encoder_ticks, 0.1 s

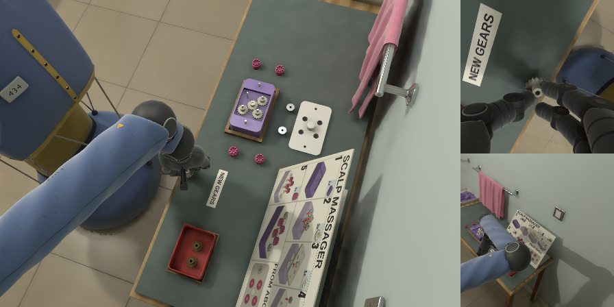R joints 116 23 -110 118 -64 25 -25, 598 16 55, -14 10 -99, -85 -52 7, 3, tips 0 -14 177, 15 15 179, -15 8 177. Torso joints 481. Camera 942 -239 1114, -23 30 -93, 87 48 -5
3372,2313,797,3391,1318,2327,1759,3,0,-14,177,15,15,179,-15,8,177,481

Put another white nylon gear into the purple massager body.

3375,2313,798,3390,1316,2332,1758,0,0,-9,175,15,7,176,-15,8,176,481
